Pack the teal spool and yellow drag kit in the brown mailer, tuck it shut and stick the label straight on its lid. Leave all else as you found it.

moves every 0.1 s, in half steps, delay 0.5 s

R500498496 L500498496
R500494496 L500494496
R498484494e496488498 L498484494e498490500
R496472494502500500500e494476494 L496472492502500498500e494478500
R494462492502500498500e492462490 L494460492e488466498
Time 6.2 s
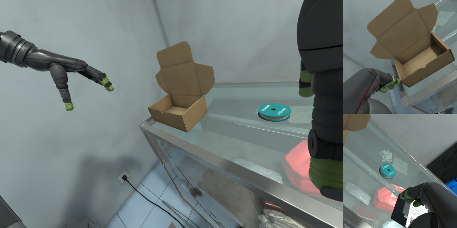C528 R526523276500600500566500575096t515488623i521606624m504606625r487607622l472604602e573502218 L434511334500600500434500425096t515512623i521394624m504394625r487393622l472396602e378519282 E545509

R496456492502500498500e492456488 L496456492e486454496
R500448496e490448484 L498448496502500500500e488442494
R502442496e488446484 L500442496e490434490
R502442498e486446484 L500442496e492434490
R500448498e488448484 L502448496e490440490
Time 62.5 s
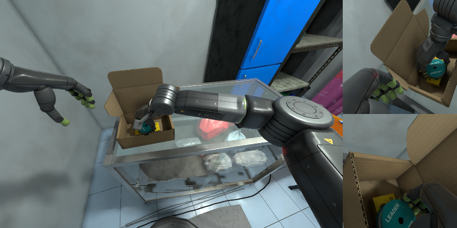C543 R471598336499600506419496559063t515513624i521595627m504587625r488587622l472589609e567551297 L434552312500600500458500409054t515488625i521419625m504419626r488419622l473418609e366538250 E508532

Rt502481500i501508498m500513500r500512500l500511495 L510514499500514500500t500496500i500505500m500506500r499506500l500504500
Rt502481499i501510497l499510495 L508510499500510500500t500495500i500505500m500506500r499506500l500504500
Rt500491499i501509497 L506506500500508500500t500495500i500505500m500506500r500506500l500504500
R500496498t500499500i500502499l499505497 L504504498t500494500i500505500m500506500r500506500l500505500
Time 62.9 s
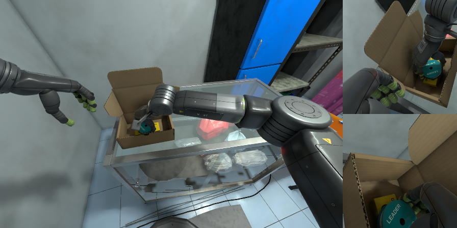C543 R470598335500600505419497559069t514509624i520597627m504589625r488590622l473591609e566551296 L435555313500600500451500413044t515484625i521425625m504426626r488425622l473422609e366539250 E508532

Rt499503501r500501500 Lt500494500i500505500m500506500r500506500l500505500
Ri500498501l499505497 Lt500494500i500505500m500506500r500506500l500505500
Lt500494500i500505500m500506500r500506500l500505500
Lt500494500i500506500m500506500r500506499l500505500
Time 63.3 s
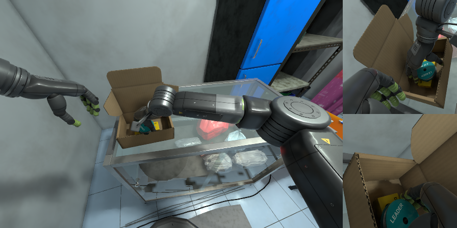C543 R470599334500600505419497559096t516490624i521606624m504602626r488602622l473600605e566551296 L437557313500600500445500417033t515480625i521431625m504432626r487431622l473426609e366540250 E508532

Rl498505497 Lt499494500i500506500m500506500r500506499l500505500
Lt499494500i500506500m500506500r500506500l500505500
Lt500494500i500506500m500505500r500505500l500505500
Ri500499500 Lt500494499i500506499m500503499l500505500
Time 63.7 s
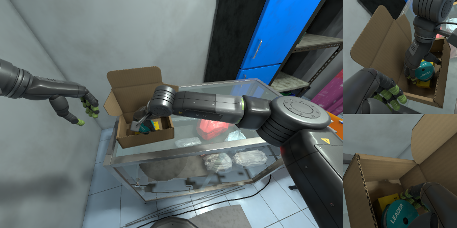C543 R470598334500600505419497559096t515491624i521606624m504602625r488603622l473601604e566551296 L437558313500600500443500418020t515473625i521437626m504440626r487439622l473432609e366540250 E508532

Rl499503498 Lt500494499i500505499l500506500
R500492498 Lt500494500i500503500l500506500
R498482496
R498466494l500501499 Lt500497499i500502499m500501500
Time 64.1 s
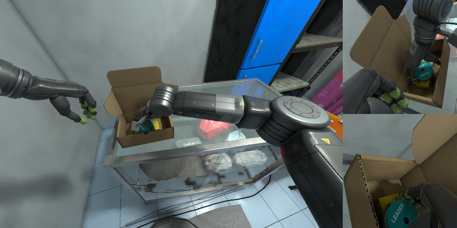C543 R470598334500600505419497559096t515492624i521606624m504602625r488603622l472602603e566551296 L437558313500600500443500418005t515466625i521444626m504447626r487446622l473439609e366540250 E508532

R499452492i500498501l500501500 L502498498t501492497i499506498m500502499
R501442492l500501500 Lt501488495i499508497m500503499
R506436494l500501500 Lt502483493i499510496m500504498
R512438493500504500500
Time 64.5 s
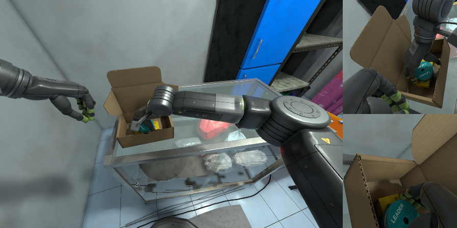C543 R469598334500600505419497559096t515492624i521605624m504602625r488603622l472602603e566551296 L437558313500600500443500418000t515460625i521448626m504449625r487449621l473446610e366541250 E508532

R517444491500512500500
R529454490500518500500
R545456491500524500500
R560462494500526500500
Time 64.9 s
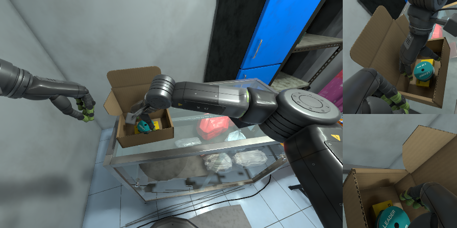C543 R469588333500600505419497559096t515492624i521603625m504602625r488603622l472602603e566546296 L437558313500600500443500418000t514457624i521449626m504450625r487449621l473447609e366540250 E508532

R568466493500526500500
R566474497498526502500 L506500500
R560480500498524504500 L510504501
R552486502497522508500 L518508503
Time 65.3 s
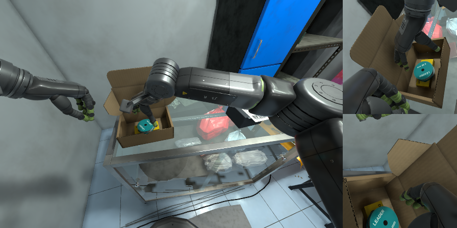C543 R474578332500600505425497566096t515492624i521603625m504602625r488603622l472602604e568539295 L437558313500600500443500418000t514456623i522449626m504451625r487449621l473447609e366540250 E508532

R548490502493518513500 L527510506
R544492505491516519500 L533512510e509480517
R542492505492514521500 L535514511
R540494505492514521500 L535516513
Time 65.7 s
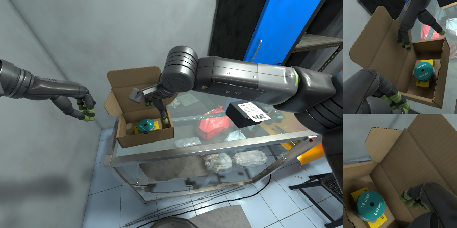C543 R486572333500600505438496578096t515492624i521603625m504602625r488603622l472602604e577535292 L437558314500600500443500418000t514456623i522449626m504451625r487449621l473447609e365540250 E508532

R541494507491514519500 L535514513502498500500
R539494507491514519500 L537516513
R537494507492514521500 L537516511
R534494505492514521500 L537516511
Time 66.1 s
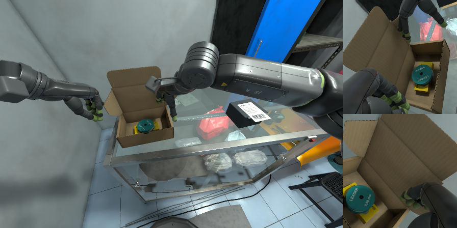C543 R495571334491600500449495586096t515492624i521603625m504602625r488603622l472602604e586536289 L442561316500600500443499418000t514456623i522449626m504451625r487449621l473447609e367537253 E508532

R534494503492514521500 L537516509
R532494504492514521500 L539516511500498500500
R532496504492514521500 L541516511
R533498506489514519500 L543514515
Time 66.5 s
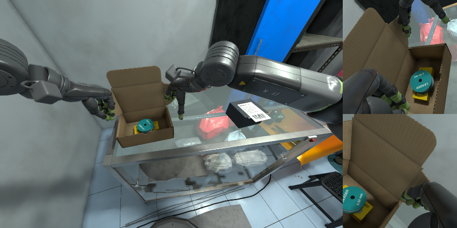C544 R501571334478597494456495590096t515492624i521603625m504602625r488603622l472602604e595542286 L449566316499600500446500416000t514456623i522449626m504451625r487449621l473447609e371532251 E508532

R528498505491514518500 L545514516
R528498507491514520500 L543514518
R528502505491512522500 L541514516
R528502507493508522500 L535514514e528490531
